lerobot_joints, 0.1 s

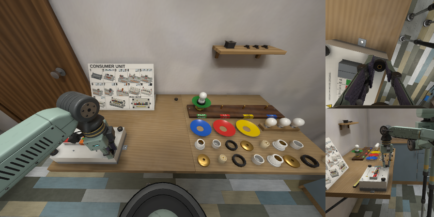R joints -114 103 70 135 67 94 -128, 453 217 85, 0 0 -100, -97 -24 0, 24. Torso joints 579. Base. Head 0 42. Camera 240 0 515, 74 0 -67, 0 -100 0
{"j1.pos": -114.5, "j2.pos": 102.9, "j3.pos": 70.2, "j4.pos": 135.0, "j5.pos": 66.9, "j6.pos": 94.4, "j7.pos": -127.8, "grip.pos": 20, "t1.pos": 579.1, "forward.pos": 0.0, "left.pos": 0.0, "turn_left.pos": 0.0, "pan.pos": 0.1, "tilt.pos": 42.0}

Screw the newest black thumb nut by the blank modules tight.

{"j1.pos": -113.4, "j2.pos": 99.7, "j3.pos": 69.7, "j4.pos": 135.3, "j5.pos": 68.7, "j6.pos": 96.9, "j7.pos": -101.6, "grip.pos": 0, "t1.pos": 583.5, "forward.pos": 0.1, "left.pos": 0.0, "turn_left.pos": 0.0, "pan.pos": 0.0, "tilt.pos": 42.0}
